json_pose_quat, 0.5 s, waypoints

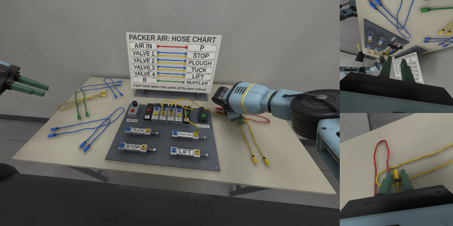R 587 -354 19, -10 -74 -67, -99 15 -1, 25. L 469 516 252, 25 -70 -67, 94 34 0, 25. Base. Head 5 50. Camera 174 8 523, 64 6 -76, 9 -100 0
{"right": {"position": [0.587, -0.354, 0.019], "rotation": [0.307, 0.594, -0.693, 0.270], "gripper": 0.025}, "left": {"position": [0.469, 0.516, 0.252], "rotation": [0.333, 0.527, 0.746, -0.234], "gripper": 0.025}, "base": [0.000, 0.000, 0.000], "head": [0.094, 0.870]}

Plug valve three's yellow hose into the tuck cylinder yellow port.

{"right": {"position": [0.586, -0.355, 0.015], "rotation": [0.308, 0.596, -0.693, 0.264], "gripper": 0.000}}
